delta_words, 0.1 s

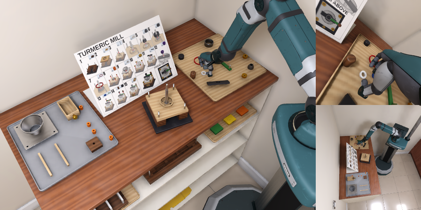R 216 1004 1004, 0 100 0, -36 0 93, 28, tips 16 17 108, 16 76 109, 6 43 74. Base. Camera 1029, -1 78 62, 100 1 0

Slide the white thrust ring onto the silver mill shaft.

R down 7 close 3t500505499i500498499m500500499 B500500500
